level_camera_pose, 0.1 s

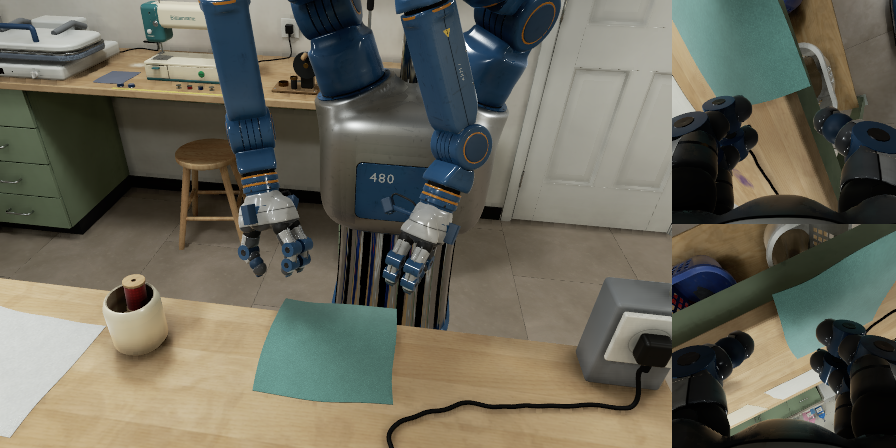R -94 500 639, 18 86 -48, 83 -40 -40, 48, tips 0 -36 116, 15 35 118, -15 35 118. L 124 499 609, -33 86 -40, 44 51 74, 48, tips 0 36 116, 15 -35 117, -15 -34 117. Camera 569, 1 55 83, 100 -1 0
R477625410518586452583460460048t500500500i500500500m500500500 L531625402467586460544551574048t500500500i500500500m500500500

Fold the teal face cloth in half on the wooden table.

R476625411521582446575452455048t500501500 L531625403464582455544557569048i500500501
